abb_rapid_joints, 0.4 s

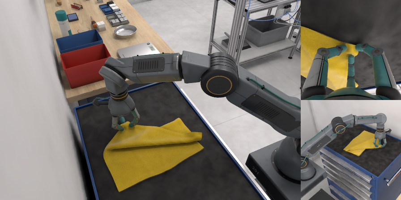R joints 33 50 49 -29 96 84, 598 -351 977, 0 -1 -100, -82 -57 0, 27, tips 0 -21 146, 19 11 147, -18 12 146. Torso joints 460. Camera 701 268 1680, -24 -69 -69, -92 38 -6
MoveAbsJ [33.1,50.5,49.2,-29.0,95.7,83.5], vmax, fine, tool0;
g_MoveTo 27.1;
Set_thumb [0.0,-21.0,146.4];
Set_index [19.1,10.8,146.7];
Set_middle [-18.4,11.6,146.1];
Set_torso [459.6];

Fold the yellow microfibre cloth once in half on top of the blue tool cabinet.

MoveAbsJ [32.3,49.2,52.0,-28.3,93.9,85.1], vmax, fine, tool0;
g_MoveTo 14.0;
Set_thumb [0.0,-13.7,146.3];
Set_index [11.4,6.3,146.7];
Set_middle [-13.5,8.1,146.9];
